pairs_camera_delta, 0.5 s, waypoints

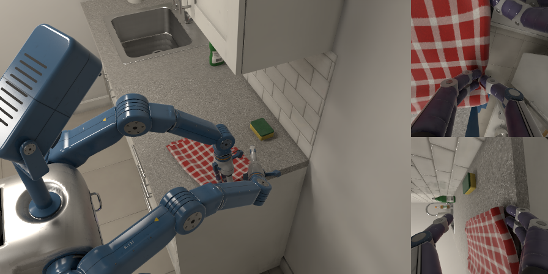R 185 94 1462, 8 -34 94, 19 93 32, 95, tips 0 -57 146, 12 56 147, -12 55 147. L 73 176 1438, 8 74 67, 51 55 -66, 0, tips 0 10 147, 12 -4 148, -12 -7 148. Camera 2095, -2 -69 -72

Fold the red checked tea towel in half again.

R: position x=+1 y=+0 z=+1 rotation rx=+0.1 ry=+0.0 rz=+0.0 grip=+2 thumb thumb_x=+0 thumb_y=+0 thumb_z=+0 index index_x=+0 index_y=+0 index_z=+0 middle middle_x=+0 middle_y=+3 middle_z=+0 | L: position x=-1 y=-3 z=-2 grip=+1 thumb thumb_x=+0 thumb_y=-13 thumb_z=-5 index index_x=+0 index_y=+10 index_z=-4 middle middle_x=+0 middle_y=+8 middle_z=-4
